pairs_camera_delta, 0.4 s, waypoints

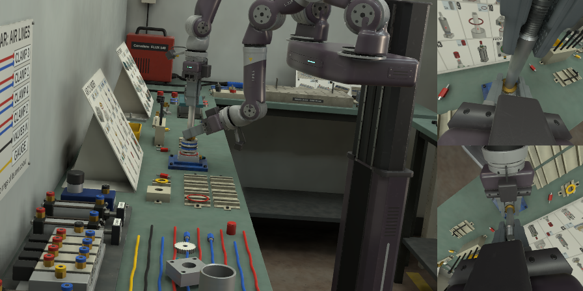R -78 -133 2067, -8 97 22, -29 19 -94, 19. L -86 -38 2088, -85 30 44, 41 -17 90, 32. Base. Camera 543, 9 -97 -22

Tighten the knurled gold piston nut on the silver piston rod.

R: position x=+0 y=-1 z=+0 rotation rx=+2.2 ry=-26.8 rz=-5.9 grip=+13 | L: position x=+0 y=+0 z=+1 rotation rx=-0.1 ry=+0.0 rz=-0.1 grip=-10 | base forward=+0 left=+0 turn_left=+0.0
